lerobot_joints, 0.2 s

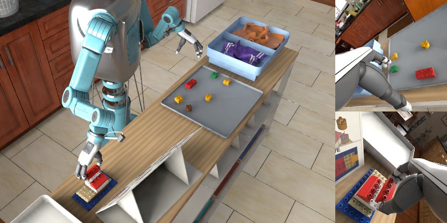R joints -14 32 58 106 2 -104 65, 157 -695 882, 0 0 -100, -43 -90 0, 59, tips 15 11 124, 21 85 126, 5 85 125. L joints 22 -6 -35 131 -19 -115 24, 404 65 950, 0 0 -100, -100 0 0, 96, tips 15 12 123, 21 -106 124, 4 -106 125. Torso joints 309. Base. Camera 554 -1336 1915, -12 70 -71, 98 20 3
{"right_j1.pos": -13.9, "right_j2.pos": 32.1, "right_j3.pos": 57.8, "right_j4.pos": 105.7, "right_j5.pos": 1.7, "right_j6.pos": -103.6, "right_j7.pos": 65.2, "right_grip.pos": 61, "right_thumb_x.pos": 15.2, "right_thumb_y.pos": 11.1, "right_thumb_z.pos": 124.4, "right_index_x.pos": 21.1, "right_index_y.pos": 84.8, "right_index_z.pos": 125.5, "right_middle_x.pos": 4.5, "right_middle_y.pos": 85.0, "right_middle_z.pos": 125.1, "left_j1.pos": 22.5, "left_j2.pos": -5.8, "left_j3.pos": -35.0, "left_j4.pos": 131.3, "left_j5.pos": -18.6, "left_j6.pos": -115.1, "left_j7.pos": 23.5, "left_grip.pos": 100, "left_thumb_x.pos": 15.2, "left_thumb_y.pos": 12.0, "left_thumb_z.pos": 123.1, "left_index_x.pos": 21.2, "left_index_y.pos": -105.7, "left_index_z.pos": 124.2, "left_middle_x.pos": 4.1, "left_middle_y.pos": -106.2, "left_middle_z.pos": 125.3, "t1.pos": 309.4, "forward.pos": 0.0, "left.pos": 0.0, "turn_left.pos": 0.0}

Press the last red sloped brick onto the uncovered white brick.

{"right_j1.pos": -14.1, "right_j2.pos": 30.7, "right_j3.pos": 56.9, "right_j4.pos": 105.1, "right_j5.pos": 0.9, "right_j6.pos": -101.0, "right_j7.pos": 65.8, "right_grip.pos": 46, "right_thumb_x.pos": 15.9, "right_thumb_y.pos": 23.6, "right_thumb_z.pos": 123.6, "right_index_x.pos": 20.8, "right_index_y.pos": 76.2, "right_index_z.pos": 125.5, "right_middle_x.pos": 4.5, "right_middle_y.pos": 79.4, "right_middle_z.pos": 124.3, "left_j1.pos": 22.5, "left_j2.pos": -5.8, "left_j3.pos": -35.0, "left_j4.pos": 131.3, "left_j5.pos": -18.6, "left_j6.pos": -115.1, "left_j7.pos": 23.5, "left_grip.pos": 100, "left_thumb_x.pos": 15.2, "left_thumb_y.pos": 12.0, "left_thumb_z.pos": 123.1, "left_index_x.pos": 21.2, "left_index_y.pos": -105.7, "left_index_z.pos": 124.2, "left_middle_x.pos": 4.1, "left_middle_y.pos": -106.2, "left_middle_z.pos": 125.3, "t1.pos": 309.4, "forward.pos": -0.1, "left.pos": -0.1, "turn_left.pos": 0.0}
